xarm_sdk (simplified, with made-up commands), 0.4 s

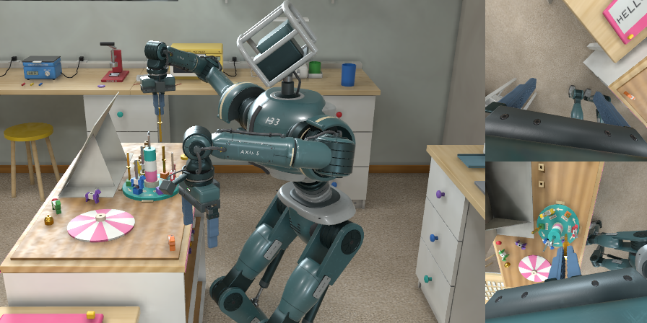R 272 -416 295, 0 0 -100, -98 18 0, 6. L 500 344 255, 0 0 -100, 0 -100 0, 110. Base. Camera 1003 1372 887, -47 -80 -38, -86 51 0
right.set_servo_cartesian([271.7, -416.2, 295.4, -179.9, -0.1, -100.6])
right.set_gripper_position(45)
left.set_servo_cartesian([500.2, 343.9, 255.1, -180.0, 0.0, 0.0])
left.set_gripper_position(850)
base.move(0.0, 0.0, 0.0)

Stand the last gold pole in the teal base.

right.set_servo_cartesian([304.8, -358.6, 268.5, -180.0, -0.1, -96.0])
right.set_gripper_position(0)
left.set_servo_cartesian([500.2, 344.0, 255.0, -180.0, 0.0, 0.0])
